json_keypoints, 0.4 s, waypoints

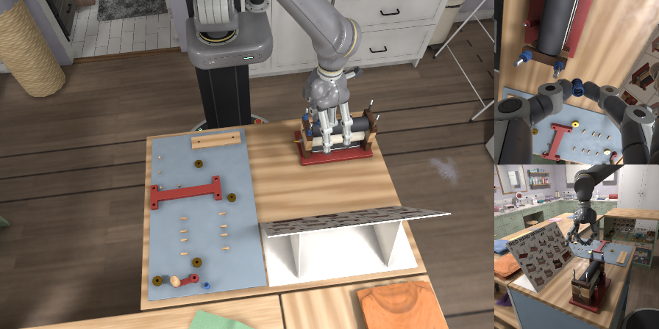R 514 250 240, 0 -1 -100, 96 27 0, 9, tips 0 -16 175, 30 95 176, 0 16 177, -30 94 176. Base. Camera 1158 -5 1055, -54 4 -84, 13 99 -4
{"arm": {"points": [514.0, 251.0, 359.6, 500.1, 245.9, 239.7, 528.1, 253.9, 239.6], "thumb": [0.0, -16.3, 175.4], "index": [30.3, 94.9, 176.3], "middle": [0.0, 16.1, 177.4], "ring": [-30.3, 94.1, 176.0]}, "base": [0.0, 0.0, 0.000]}

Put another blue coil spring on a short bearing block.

{"arm": {"points": [448.3, 386.4, 368.5, 439.1, 381.5, 248.5, 457.1, 390.2, 248.4], "thumb": [0.0, -6.7, 171.5], "index": [30.3, 95.0, 176.2], "middle": [0.0, 0.3, 171.0], "ring": [-30.3, 94.2, 176.0]}}
